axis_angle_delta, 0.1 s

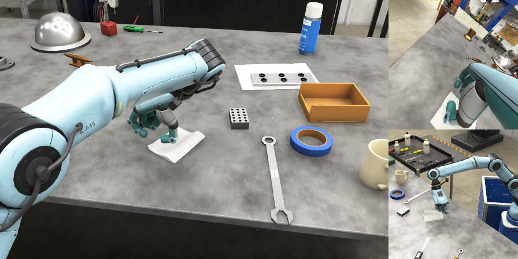R 595 -628 947, 0 0 -100, 86 50 0, 23, tips 20 27 128, 20 84 129, 7 52 89, -12 48 79, -26 46 71. Camera -61 -275 1500, 66 -48 -58, -59 -81 0

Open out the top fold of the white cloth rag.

position: 0.5 -0.1 -0.8; rotation: -0.05 -1.00 -0.04 0.1; gripper: 2.3; thumb: 0.1 0.0 0.1; index: 0.0 0.0 0.0; middle: 0.0 0.0 0.0; ring: 0.0 0.0 0.1; little: 0.0 0.0 0.0
